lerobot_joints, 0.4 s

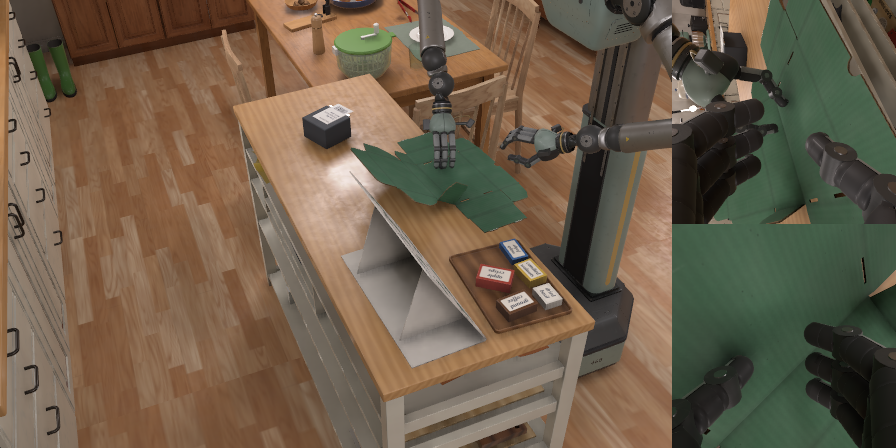R joints 69 40 -115 104 -17 -15 66, 474 -37 40, 24 55 -80, 26 76 60, 37, tips 0 -31 146, 23 23 147, 0 23 147, -23 23 147. L joints 1 60 -81 124 28 -5 21, 307 61 95, 60 -71 -38, -24 30 -92, 30, tips 0 25 145, 23 -23 146, 0 -23 146, -23 -23 146. Torso joints 922. Base. Camera 1317 1542 1259, -23 -74 -63, -93 35 -7
{"right_j1.pos": 69.1, "right_j2.pos": 40.1, "right_j3.pos": -115.3, "right_j4.pos": 103.9, "right_j5.pos": -16.8, "right_j6.pos": -15.3, "right_j7.pos": 66.4, "right_grip.pos": 29, "right_thumb_x.pos": 0.0, "right_thumb_y.pos": -31.4, "right_thumb_z.pos": 146.5, "right_index_x.pos": 23.0, "right_index_y.pos": 22.9, "right_index_z.pos": 146.9, "right_middle_x.pos": 0.0, "right_middle_y.pos": 22.9, "right_middle_z.pos": 146.9, "right_ring_x.pos": -23.0, "right_ring_y.pos": 22.6, "right_ring_z.pos": 146.8, "left_j1.pos": 0.9, "left_j2.pos": 59.8, "left_j3.pos": -81.0, "left_j4.pos": 123.8, "left_j5.pos": 28.5, "left_j6.pos": -5.1, "left_j7.pos": 20.8, "left_grip.pos": 24, "left_thumb_x.pos": 0.0, "left_thumb_y.pos": 24.8, "left_thumb_z.pos": 144.6, "left_index_x.pos": 23.0, "left_index_y.pos": -22.6, "left_index_z.pos": 146.2, "left_middle_x.pos": 0.0, "left_middle_y.pos": -22.6, "left_middle_z.pos": 146.2, "left_ring_x.pos": -23.0, "left_ring_y.pos": -23.4, "left_ring_z.pos": 146.2, "t1.pos": 922.1, "forward.pos": 0.0, "left.pos": 0.0, "turn_left.pos": 0.0}

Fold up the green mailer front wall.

{"right_j1.pos": 77.0, "right_j2.pos": 30.9, "right_j3.pos": -119.1, "right_j4.pos": 92.0, "right_j5.pos": -28.9, "right_j6.pos": 4.4, "right_j7.pos": 56.2, "right_grip.pos": 24, "right_thumb_x.pos": 0.0, "right_thumb_y.pos": -24.4, "right_thumb_z.pos": 144.9, "right_index_x.pos": 23.0, "right_index_y.pos": 22.5, "right_index_z.pos": 147.0, "right_middle_x.pos": 0.0, "right_middle_y.pos": 22.5, "right_middle_z.pos": 147.0, "right_ring_x.pos": -23.0, "right_ring_y.pos": 22.5, "right_ring_z.pos": 147.0, "left_j1.pos": -7.0, "left_j2.pos": 46.3, "left_j3.pos": -81.9, "left_j4.pos": 107.0, "left_j5.pos": 39.7, "left_j6.pos": 3.5, "left_j7.pos": 18.6, "left_grip.pos": 24, "left_thumb_x.pos": 0.0, "left_thumb_y.pos": 24.4, "left_thumb_z.pos": 144.5, "left_index_x.pos": 23.0, "left_index_y.pos": -22.3, "left_index_z.pos": 146.3, "left_middle_x.pos": 0.0, "left_middle_y.pos": -22.3, "left_middle_z.pos": 146.3, "left_ring_x.pos": -23.0, "left_ring_y.pos": -23.5, "left_ring_z.pos": 146.1, "t1.pos": 922.9, "forward.pos": 0.1, "left.pos": 0.0, "turn_left.pos": 0.0}
